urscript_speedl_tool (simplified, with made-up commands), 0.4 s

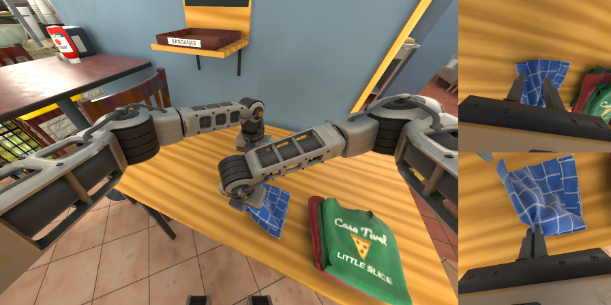R 52 442 227, 19 96 21, 88 -7 -46, 3. L 98 417 350, 19 97 -14, 87 -23 -44, 35. Base. Head 0 45. Camera 521, 0 71 71, 100 0 0

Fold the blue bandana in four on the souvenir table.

right: speedl(in_tool([-0.001, 0.001, -0.006, -0.05, 0.16, 0.00]), a=5)
right: rq_move(255)
left: speedl(in_tool([-0.032, -0.062, -0.019, -0.60, -0.05, 0.01]), a=5)
left: rq_move(146)
set_base([0.000, 0.000, 0.000])
set_head([0.00, 0.00])
